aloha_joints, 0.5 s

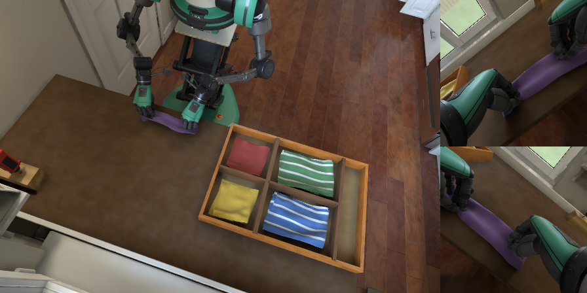R joints 25 29 -33 117 17 -70 36, 503 -79 755, 5 15 -99, 98 18 8, 0, tips 15 40 124, 21 52 126, 4 51 125, -13 51 122, -27 53 110. L joints 19 24 -29 118 13 -69 30, 499 79 748, 8 -16 -98, -98 17 -11, 0, tips 16 -35 125, 22 -49 125, 4 -51 124, -12 -48 121, -27 -49 110. Torso joints 189. Base. Camera 1098 355 1764, -47 -8 -88, -30 95 7
[0.326, 0.416, -0.499, 2.056, 0.220, -1.206, 0.531, 0.00, 0.016, -0.035, 0.125, 0.022, -0.049, 0.125, 0.004, -0.051, 0.124, -0.012, -0.048, 0.121, -0.027, -0.049, 0.110, 0.434, 0.507, -0.583, 2.043, 0.300, -1.227, 0.620, 0.00, 0.015, 0.040, 0.124, 0.021, 0.052, 0.126, 0.004, 0.051, 0.125, -0.013, 0.051, 0.122, -0.027, 0.053, 0.110, 0.189, 0.000, 0.000, 0.000]

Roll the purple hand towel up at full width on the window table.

[0.323, 0.416, -0.500, 2.048, 0.219, -1.198, 0.531, 0.00, 0.017, -0.056, 0.117, 0.020, -0.039, 0.121, 0.004, -0.048, 0.123, -0.013, -0.048, 0.121, -0.027, -0.049, 0.110, 0.445, 0.498, -0.583, 2.019, 0.317, -1.237, 0.615, 0.00, 0.016, 0.050, 0.122, 0.021, 0.044, 0.124, 0.004, 0.045, 0.124, -0.013, 0.047, 0.122, -0.027, 0.048, 0.110, 0.189, 0.000, 0.000, 0.000]
